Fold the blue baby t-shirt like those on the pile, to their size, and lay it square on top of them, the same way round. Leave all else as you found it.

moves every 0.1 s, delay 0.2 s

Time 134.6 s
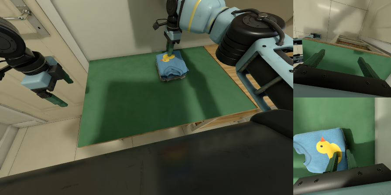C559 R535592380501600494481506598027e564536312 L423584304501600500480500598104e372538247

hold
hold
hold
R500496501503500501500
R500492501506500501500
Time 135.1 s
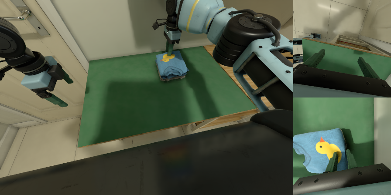C559 R535592381501600494481506598027e562536312 L423584304501600500480500598104e372538247

R501490500508500502500
R500490500509500502500
R500491499509500502500e529487495
R500492497510500502500e529488495
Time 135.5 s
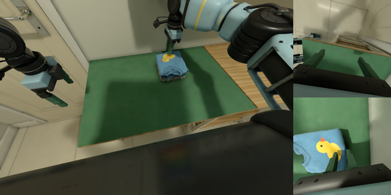C559 R535589381499600504481496598027e572533312 L423584304501600500480500598104e372538247

R501493495510500502500
R502493494509500502500
R502495495508500502500
R501496495506500502500
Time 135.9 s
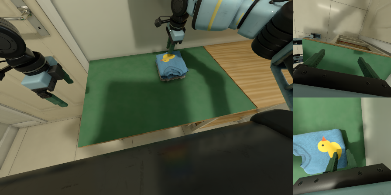C559 R535586380496598519481481596027e584529310 L423584304501600500480500598104e372538247

R501498496503500501500
hold
hold
hold
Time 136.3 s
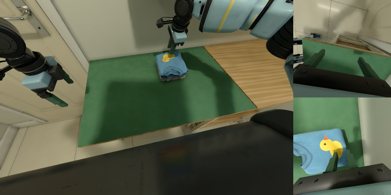C559 R535584378494596526482473594027e592528308 L423584304501600500480500598104e372538247

R503499497499500500540
R507499494498500500540
R509499493497500500540
R509499493496500499536
R509499492496500499500
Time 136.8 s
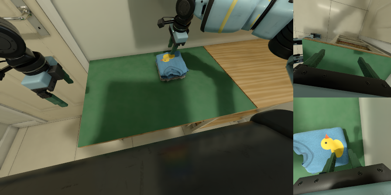C559 R537584376494597525482474595047e594528307 L423584304501600500480500598104e372538247

R510500492496500499500
R510501493495500499500
R510501493495500499500
R511503493495500499500
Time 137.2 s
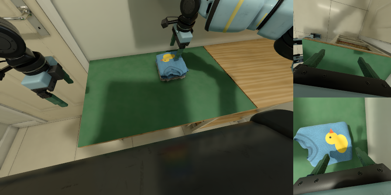C559 R541584373496598519481480596083e596528306 L423584304501600500480500598104e372538247

R512504493494500499500
R511505494494500499500
R508506495494500499500
R505507497495500499500
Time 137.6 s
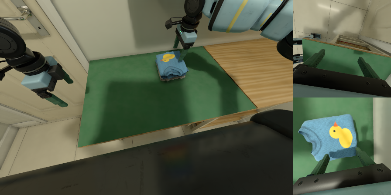C559 R546585370497599511481488597083e598528306 L423584304501600500480500598104e372538247

R503508500496500498500
R501511500496500499500e492503504
R500514500496500499500e492502503
R500514500e495504502
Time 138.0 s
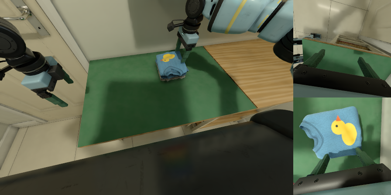C559 R549588369499600504481496598083e597530306 L423584304501600500480500598104e372538247

R500512500499500500500
R500511500
R500510499
hold
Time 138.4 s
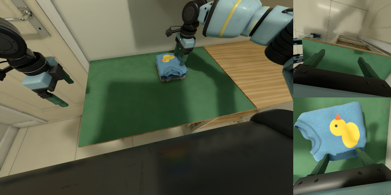C559 R549594369499600500481500598083e595532307 L423584305501600500480500598104e372538247

R501502500
hold
hold
hold
R501498500
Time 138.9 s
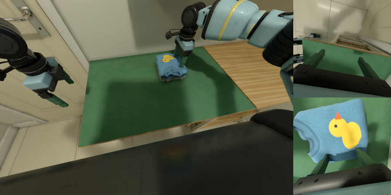C559 R549596369499600500481500598082e595533307 L423585305501600500480500598104e372538247

R501495500501500500500
R501493500
R500492499502500500500
R500490499
R500489500502500501500
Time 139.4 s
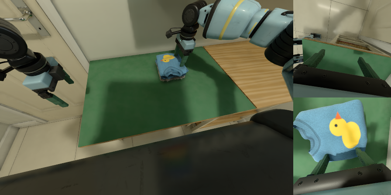C559 R549595368499600500481499598083e596533307 L423585305501600500480500598104e372538247

R500489500504500501500
R500490499507500501500
R501489497509500502500
R503489494509500502500
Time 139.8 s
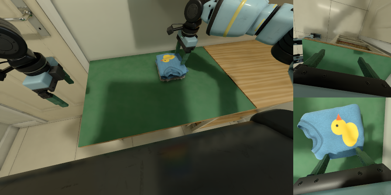C559 R549590368499600505481495598083e598531306 L423585305501600500480500598104e372538247

R506489490507500502500
R509490485505500501500
R512491479e524494484
R514491474501500501500e524493483
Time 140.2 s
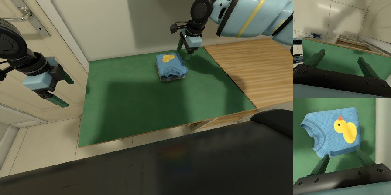C559 R550585366496598517481482597083e607529301 L423585305501600500480500598104e372538247

R514492472501500500500
R514491471
R515492470499500500500
R516493470497500500500
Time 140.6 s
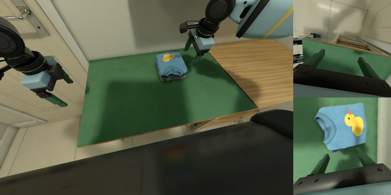C559 R556580355495598521481478596083e618525294 L423583304501600500480500598104e372538247

R517492470497500500500
R518491471497500499500
R518491472497500499500e517498480
R518491473497500500500
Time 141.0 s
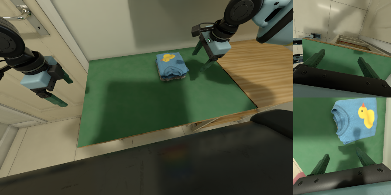C559 R563577341495598519481480596083e627526285 L423583304501600500480500598104e372538247

R517491474497500500500
R517492474
R515492475498500499500
R513493477498500499500
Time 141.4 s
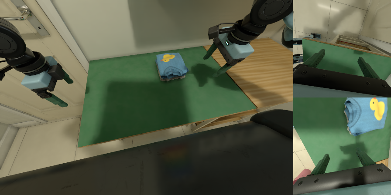C559 R571573329496599515481484597083e635527276 L423584304501600500480500598104e372538247

R507496487
hold
hold
hold
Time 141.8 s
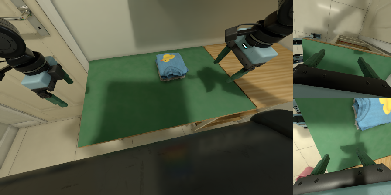C559 R576570320497599514481486597083e640529269 L423584304501600500480500598104e372538247

hold
hold
hold
hold
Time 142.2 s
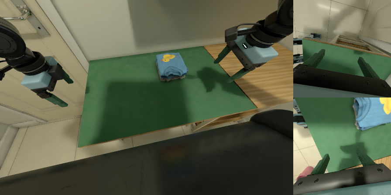C559 R576570320497599513481486597083e640529269 L423584304501600500480500598104e372538247

hold
hold
hold
hold
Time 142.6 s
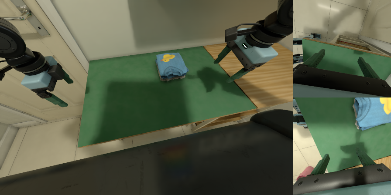C559 R576570320497599513481486597083e640529269 L423584304501600500480500598104e372538247

hold
hold
hold
hold
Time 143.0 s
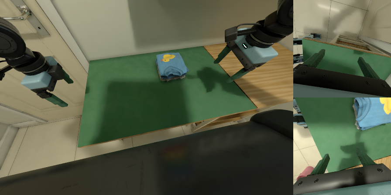C559 R576570320497599513481486597083e640529269 L423584304501600500480500598104e372538247

done
